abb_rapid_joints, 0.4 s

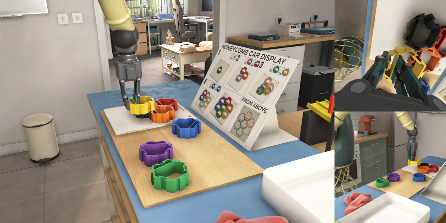R joints 140 -15 16 105 1 -34 144, 689 26 108, -1 0 -100, 84 -54 -1, 20. Torso joints 655. Base. Camera 17 -687 451, 72 59 -37, 62 -78 -4
MoveAbsJ [139.9,-15.1,16.0,104.7,1.4,-33.5,143.7], vmax, fine, tool0;
g_MoveTo 20.1;
Set_torso [654.9];
Set_base [0.0,0.0,0.0];

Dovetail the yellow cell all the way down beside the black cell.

MoveAbsJ [138.4,-14.4,17.9,103.8,-2.3,-33.3,145.7], vmax, fine, tool0;
g_MoveTo 0.4;
